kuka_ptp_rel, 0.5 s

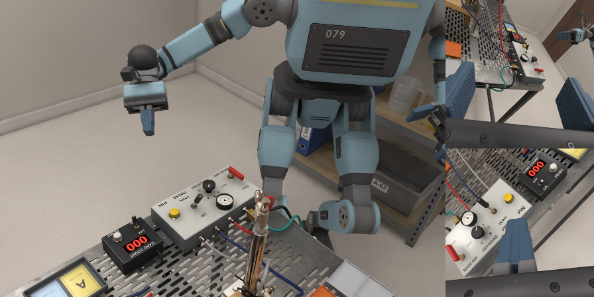R joints -10 52 27 120 -115 66 6, 513 -545 1001, 77 19 -61, 13 -98 -14, 0. L joints 22 13 -17 122 -112 60 -7, 537 69 1061, 39 -92 -9, -85 -40 34, 94. Torso joints 257. Camera 1249 -382 1501, -81 1 -59, -4 100 7

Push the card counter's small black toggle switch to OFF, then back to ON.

R: PTP_REL {A1 25.41, A2 4.10, A3 -27.62, A4 -16.29, A5 -15.19, A6 8.33, A7 15.60}
R: GRIP(0.2)
L: PTP_REL {A1 0.13, A2 -0.02, A3 0.00, A4 0.03, A5 -0.04, A6 0.08, A7 0.16}
SET_torso({t1 -1.1})
